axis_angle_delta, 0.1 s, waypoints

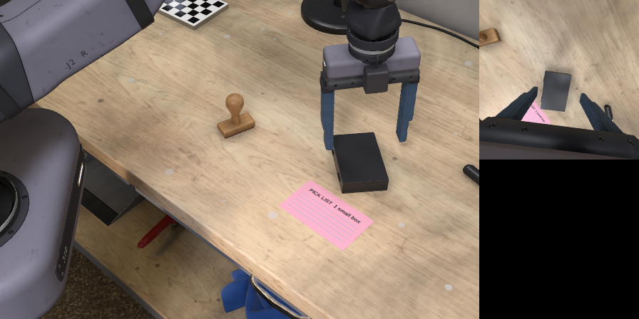R 546 293 63, 5 0 -100, 100 4 5, 104. Camera 349 -439 759, 0 71 -71, 100 -4 -4

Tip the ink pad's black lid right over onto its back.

position: 0.0 0.0 0.1; rotation: 0.17 -0.16 -0.97 0.1; gripper: 9.3
